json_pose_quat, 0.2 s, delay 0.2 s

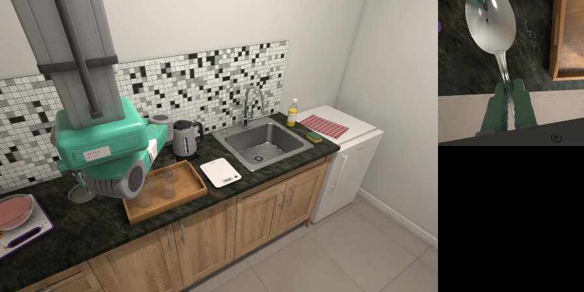R 334 130 1165, 1 0 -100, 17 -98 0, 9. Base. Camera -575 -1 1837, 72 -40 -57, -49 -87 -1
{"arm": {"position": [0.334, 0.130, 1.165], "rotation": [0.000, -0.996, -0.087, -0.003], "gripper": 0.009}, "base": [0.000, 0.000, 0.000]}

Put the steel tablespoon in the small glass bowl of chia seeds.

{"arm": {"position": [0.353, 0.135, 1.147], "rotation": [-0.004, -0.996, -0.087, 0.037], "gripper": 0.006}}
